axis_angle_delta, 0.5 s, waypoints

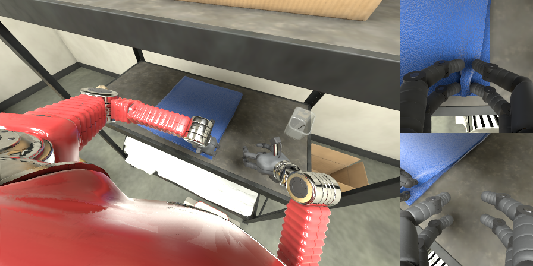R 399 -50 961, 59 47 -65, 62 -79 -1, 40, tips 18 -28 147, 18 28 147, -18 27 147, -18 -27 147. L 381 130 885, 34 -2 -94, -4 -100 0, 8, tips 18 14 144, 18 -10 143, -18 -15 144, -18 13 144. Head 25 54. Camera 85 30 1436, 53 24 -81, 42 -91 0

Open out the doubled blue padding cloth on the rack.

right position: 0.0 0.0 0.0; rotation: 0.04 -0.52 -0.85 0.1; gripper: 4.0; thumb: 0.0 0.0 0.0; index: 0.0 0.0 0.0; middle: 0.0 0.0 0.0; ring: 0.0 0.0 0.0
left position: 0.0 0.0 0.2; rotation: -0.79 -0.52 0.33 0.1; gripper: 0.0; thumb: 0.0 -1.0 -0.2; index: 0.0 1.4 -0.4; middle: 0.0 1.6 -0.5; ring: 0.0 -1.7 -0.6
